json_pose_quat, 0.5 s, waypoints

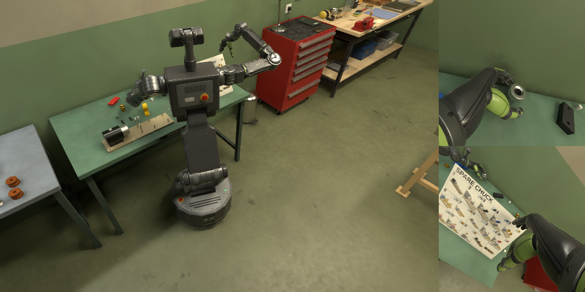R 405 -319 1193, 0 1 -100, 87 50 1, 96, tips 15 -12 123, 21 106 124, 4 106 125, -13 107 122, -28 104 102. L 726 243 884, 54 -68 -49, -78 -62 0, 64, tips 15 -7 125, 24 -87 125, 6 -87 125, -10 -40 66, -21 -39 60. Base. Camera -1227 185 1980, 68 -19 -71, -27 -96 0
{"right": {"position": [0.405, -0.319, 1.193], "rotation": [0.000, 0.500, 0.866, 0.003], "gripper": 0.096, "thumb": [0.015, -0.012, 0.123], "index": [0.021, 0.106, 0.124], "middle": [0.004, 0.106, 0.125], "ring": [-0.013, 0.107, 0.122], "little": [-0.028, 0.104, 0.102]}, "left": {"position": [0.726, 0.243, 0.884], "rotation": [0.221, 0.778, -0.374, 0.454], "gripper": 0.064, "thumb": [0.015, -0.007, 0.125], "index": [0.024, -0.087, 0.125], "middle": [0.006, -0.087, 0.125], "ring": [-0.010, -0.040, 0.066], "little": [-0.021, -0.039, 0.060]}, "base": [0.000, 0.000, 0.000]}

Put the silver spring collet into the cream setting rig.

{"right": {"position": [0.404, -0.319, 1.193]}, "left": {"position": [0.729, 0.239, 0.881], "rotation": [0.220, 0.778, -0.374, 0.454], "gripper": 0.055, "thumb": [0.015, -0.012, 0.125], "index": [0.024, -0.082, 0.125], "middle": [0.006, -0.082, 0.125]}}
